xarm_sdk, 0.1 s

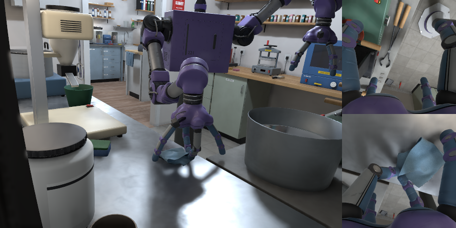R 671 -237 25, 2 5 -100, -100 2 -2, 0, tips 0 -11 175, 119 0 175, -1 9 174, -117 0 177. L 444 406 299, 0 0 -100, 0 -100 0, 195, tips 0 110 179, 110 0 179, 0 -110 179, -110 0 179. Camera 1398 -534 414, -91 27 -31, 27 96 7
right.set_servo_cartesian([671.1, -236.5, 25.3, -178.7, 2.8, -90.8])
right.set_gripper_position(2)
right.move_thumb(0.0, -11.2, 175.5)
right.move_index(119.2, 0.1, 175.5)
right.move_middle(-0.6, 8.8, 174.2)
right.move_ring(-116.8, 0.0, 176.9)
left.set_servo_cartesian([443.9, 405.6, 299.3, 180.0, 0.0, 0.0])
left.set_gripper_position(850)
left.move_thumb(0.0, 109.8, 178.8)
left.move_index(109.9, 0.0, 178.8)
left.move_middle(0.0, -109.9, 178.8)
left.move_ring(-109.9, 0.0, 178.8)

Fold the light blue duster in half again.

right.set_servo_cartesian([671.3, -236.6, 25.0, -178.8, 2.8, -90.9])
right.set_gripper_position(0)
right.move_thumb(0.0, -9.3, 174.3)
right.move_index(117.0, 0.1, 176.2)
right.move_middle(-0.4, 4.7, 171.9)
right.move_ring(-116.3, 0.0, 176.7)
left.set_servo_cartesian([444.0, 405.7, 299.3, 180.0, 0.0, 0.0])
